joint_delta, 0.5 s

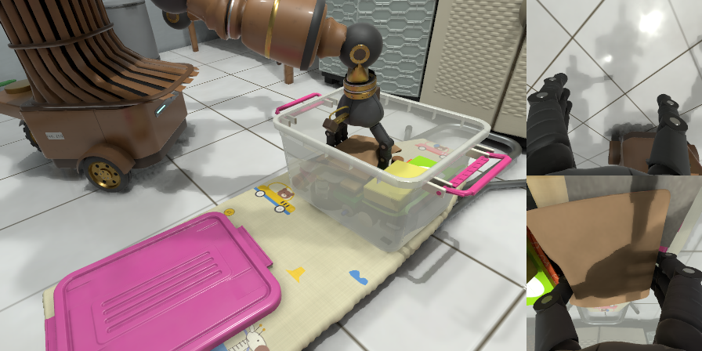R joints 43 3 32 9 -70 -144, 677 -244 153, 9 11 -99, -76 65 0, 97, tips 0 -58 145, 23 57 147, 0 57 147, -23 58 147. L joints 4 0 106 0 -110 90, 459 237 248, 0 0 -100, 0 -100 0, 126, tips 0 76 145, 23 -74 147, 0 -74 147, -23 -74 147. Torso joints 235. Camera 594 -877 539, -18 80 -57, 98 15 -9

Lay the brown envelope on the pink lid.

R461503645499395516499t500500500i500499500m500499500r500498500
